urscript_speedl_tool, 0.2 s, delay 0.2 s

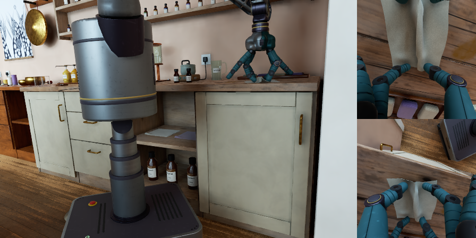R 437 64 1346, 2 100 2, -97 1 25, 46, tips 0 -43 231, 37 164 207, 0 31 233, -37 163 207. L 493 64 1519, -3 100 -3, -97 -2 25, 42, tips 0 38 232, 37 -163 208, 0 -32 234, -37 -164 207. Camera 992, -1 20 98, 100 5 0

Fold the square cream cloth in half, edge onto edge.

speedl(in_tool([-0.001, -0.001, 0.001, 0.00, 0.00, 0.00]), a=5) # right
rq_move(232) # right
set_thumb([0.000, -0.129, 0.052]) # right
set_index([0.000, 0.050, -0.043]) # right
set_middle([0.000, 0.204, 0.084]) # right
set_ring([0.000, 0.059, -0.046]) # right
speedl(in_tool([0.000, 0.000, 0.000, 0.00, 0.00, 0.00]), a=5) # left
rq_move(205) # left
set_thumb([0.000, 0.103, 0.039]) # left
set_index([0.000, -0.043, -0.037]) # left
set_middle([0.000, -0.148, 0.060]) # left
set_ring([0.000, -0.049, -0.040]) # left
